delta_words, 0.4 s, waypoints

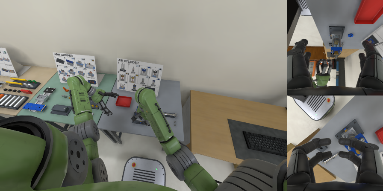R 9 643 275, 1 100 0, -67 1 74, 15, tips 18 -16 130, 18 15 130, -18 16 131, -18 -16 131. L -217 630 379, 64 76 -10, 15 0 99, 126, tips 18 74 147, 18 -74 147, -18 -74 147, -18 74 147. Base. Camera 831, 0 81 59, 100 0 0

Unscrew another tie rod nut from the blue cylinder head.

R left 55 down 4 away 29 cw 17t500501500i500499500m500500499r500500499 L right 0 tipaway 0 B500500500
